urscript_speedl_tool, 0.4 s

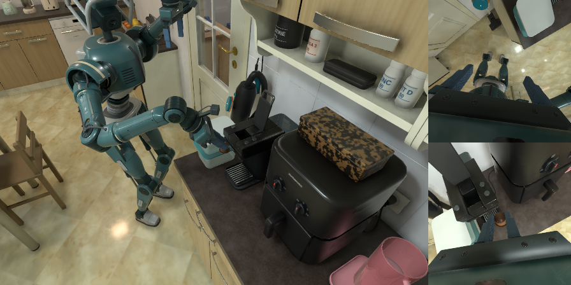R 22 562 605, 66 74 12, 18 0 -98, 24. L -162 368 1018, 0 100 0, -29 0 -96, 110. Camera 861, -1 68 73, 100 1 0

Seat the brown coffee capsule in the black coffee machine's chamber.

speedl(in_tool([0.141, -0.142, 0.081, 0.40, 0.00, -0.43]), a=5) # right
rq_move(254) # right
speedl(in_tool([0.000, 0.000, 0.000, 0.00, 0.00, 0.00]), a=5) # left
rq_move(0) # left
